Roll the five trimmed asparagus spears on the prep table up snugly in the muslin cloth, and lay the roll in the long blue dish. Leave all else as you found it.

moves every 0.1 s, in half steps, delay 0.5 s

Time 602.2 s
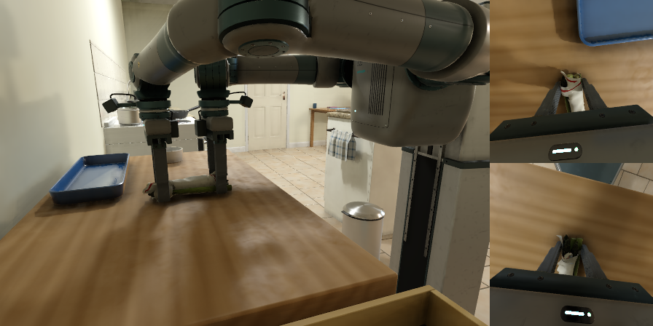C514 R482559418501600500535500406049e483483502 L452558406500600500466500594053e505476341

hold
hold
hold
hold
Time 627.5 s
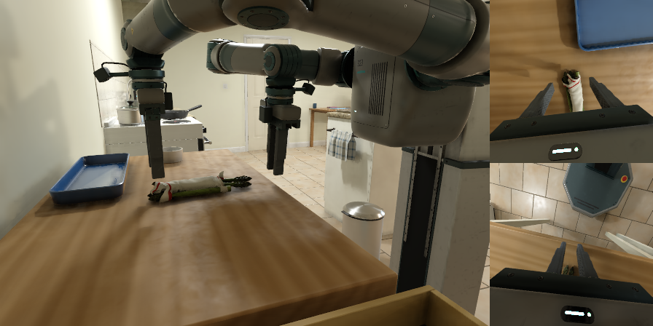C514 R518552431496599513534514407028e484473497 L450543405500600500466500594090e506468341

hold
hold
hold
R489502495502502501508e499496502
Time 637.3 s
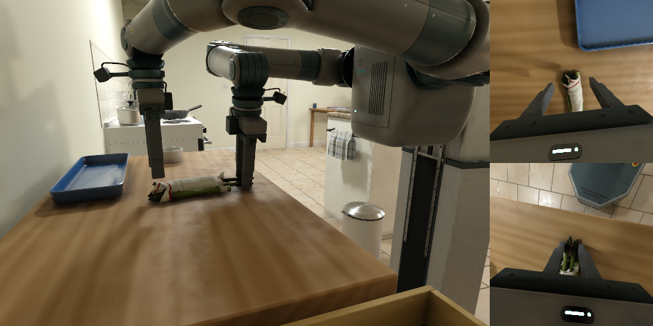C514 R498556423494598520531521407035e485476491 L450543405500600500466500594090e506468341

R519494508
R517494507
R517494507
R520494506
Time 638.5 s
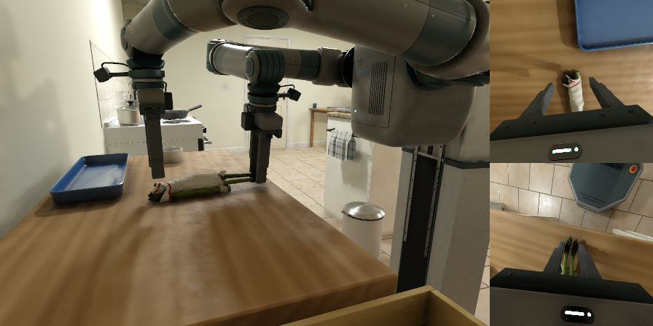C514 R507554426494598520531521407035e485474492 L450543405500600500466500594090e506468341

hold
hold
hold
hold
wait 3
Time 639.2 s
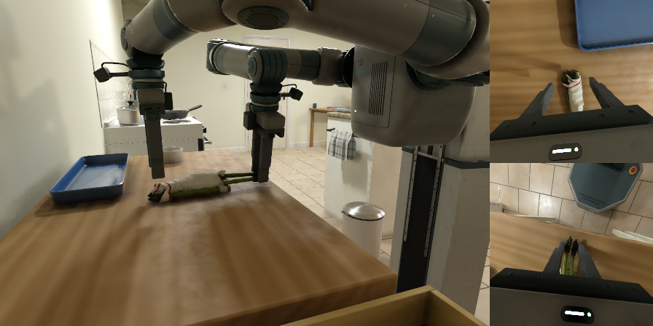C514 R508554427494598520531521407035e485474492 L450543405500600500466500594090e506468341

hold
hold
hold
hold
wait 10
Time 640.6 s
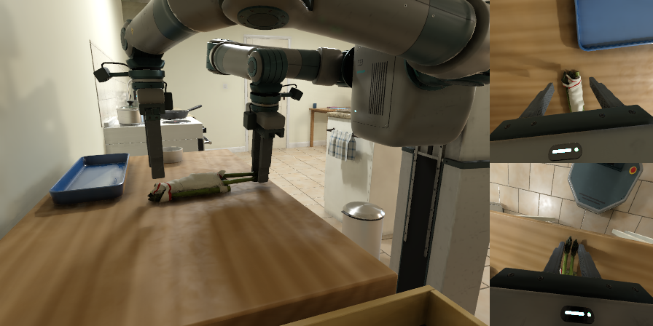C514 R508554427494598520531521407035e485474492 L450543405500600500466500594090e506468341

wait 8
R512498503
R520498506
R526498508
R527498511
R525500509
R525500509e501494498
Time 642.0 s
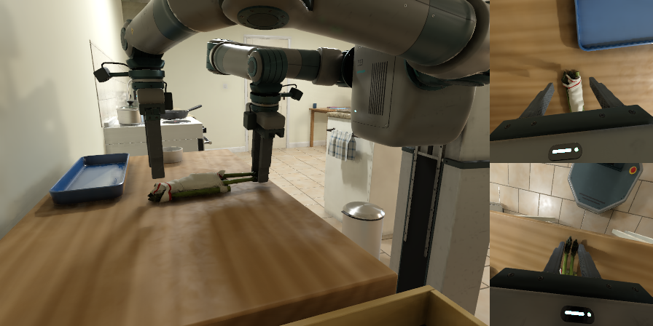C514 R508554427494598520531521407035e485474492 L450543405500600500466500594090e506468341

R527500511e501494498
R527498511e500498500
R527498511
R527498511
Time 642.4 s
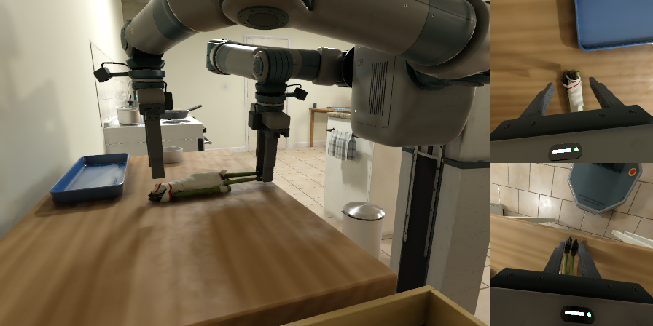C514 R511554428494598520531521407035e485474491 L450543405500600500466500594090e506468341

R527500511
R527498511
R525498509
R525498509
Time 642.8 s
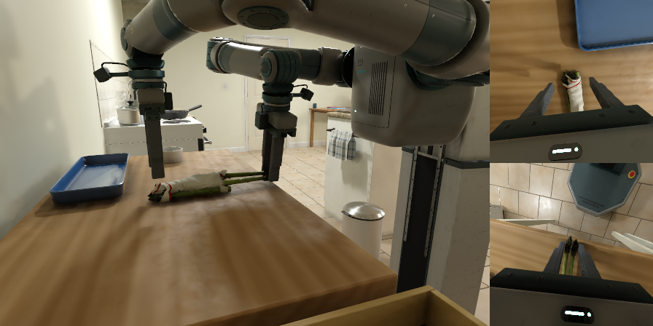C514 R515554429494598520531521407035e485473491 L450543405500600500466500594090e506468341

R527500511
R527500511
R528500509
R526500508
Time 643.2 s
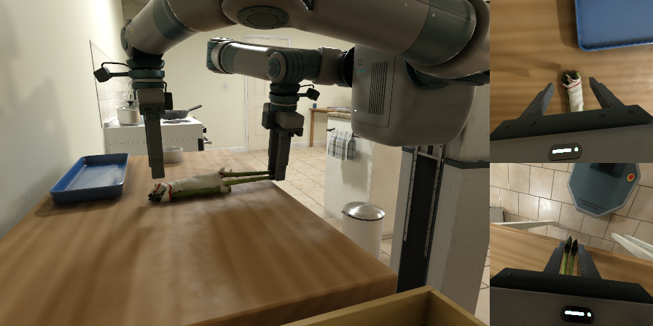C514 R519555431494598520531521407035e485473491 L450543405500600500466500594090e506468341

hold
R511498505
hold
hold
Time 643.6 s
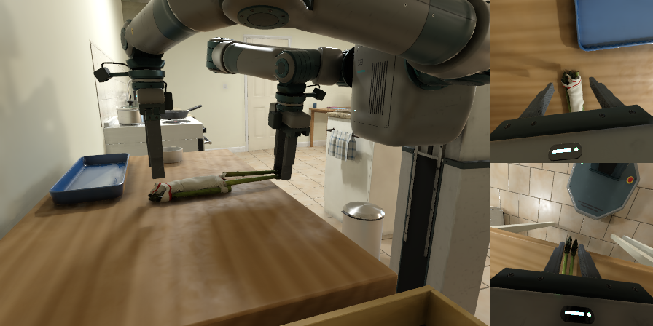C514 R523555432494598520531521407035e485473490 L450543405500600500466500594090e506468341

hold
hold
hold
hold
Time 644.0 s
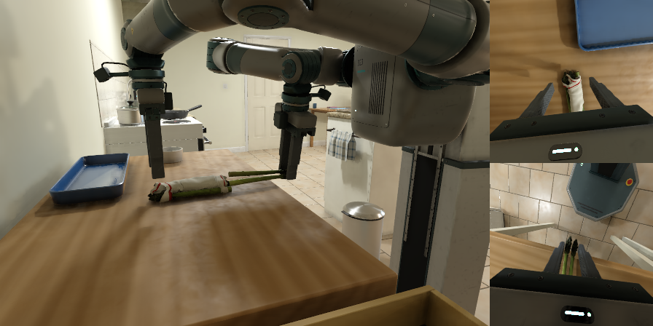C514 R526555433494598520531521407035e485474489 L450543405500600500466500594090e506468341

hold
hold
hold
hold
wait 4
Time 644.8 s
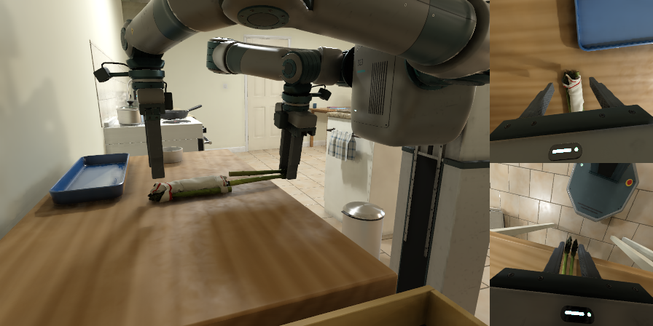C514 R526555433494598520531521407035e485474489 L450543405500600500466500594090e506468341

hold
hold
hold
hold
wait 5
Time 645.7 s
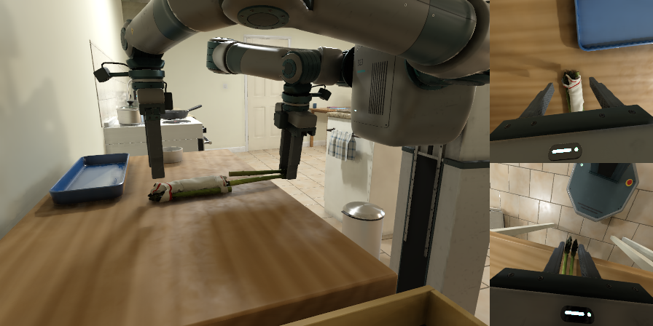C514 R526555433494598520531521407035e485474489 L450543405500600500466500594090e506468341

hold
hold
hold
hold
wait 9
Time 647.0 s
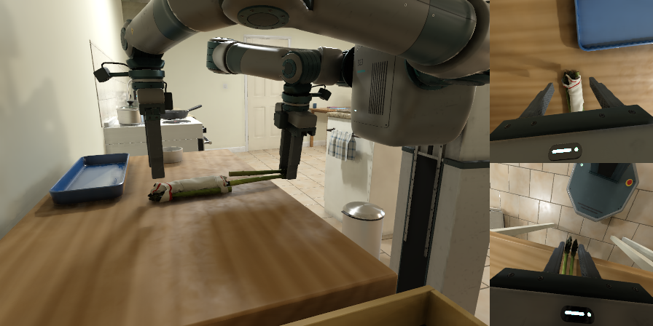C514 R526555433494598520531521407035e485474489 L450543405500600500466500594090e506468341

hold
R504492505498500499500
R508486510
R506482516496500499500
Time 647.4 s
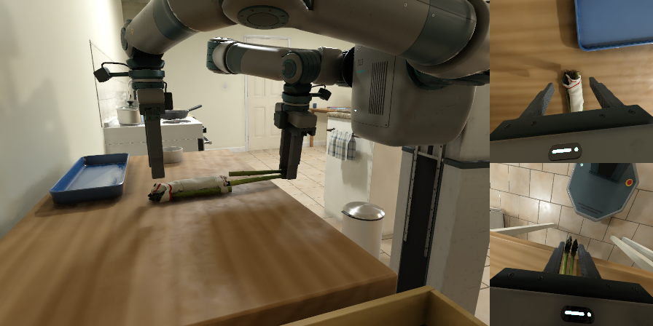C514 R526555433494598520531521407035e485474489 L450543405500600500466500594090e506468341

R506482521496500499500
R501484524496500499500
R498486525496500499500
R496488528496500499500
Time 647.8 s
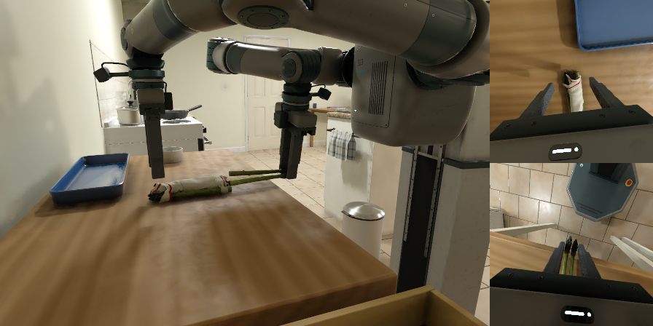C514 R527554433495598520531521407035e485474489 L450543405500600500466500594090e506468341

R492488531494500498500
R490490537
R488492540495500497500
R483494547495502497500
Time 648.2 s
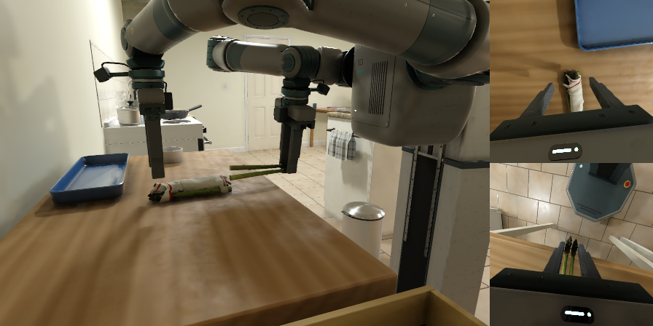C514 R527552437495598517531518407035e485472493 L450543405500600500466500594090e506468341

R478496555495502497500e505500590
R469496561495502497500
R464496565
R459498564496502499500
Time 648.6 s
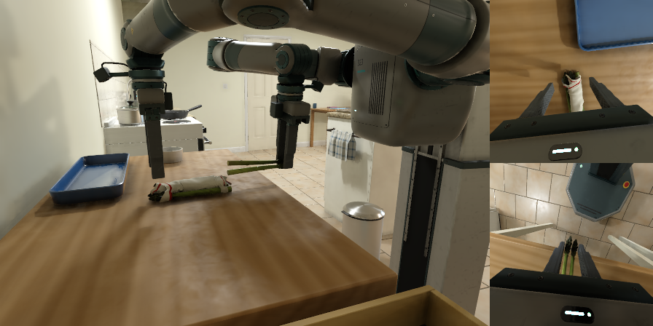C514 R525550442496599514532515406035e484471502 L450543405500600500466500594090e506468341

R457500565494502498500
R456500562
R456498559495500497500
R455496554497500498500
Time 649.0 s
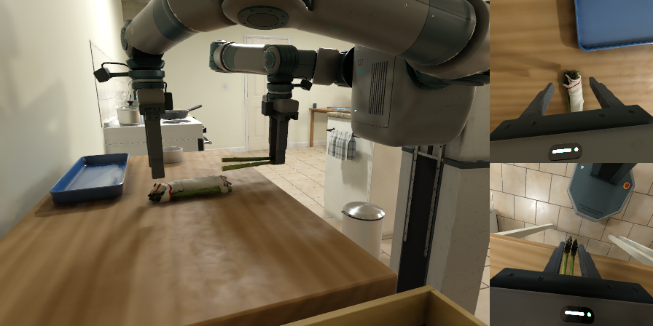C514 R520549451498599511531511406035e485472516 L450543405500600500466500594090e506468341

R451496549497502498500
R442498548497502498500
R435500548497502498500 L503498499
R428502546497502498500e529506560
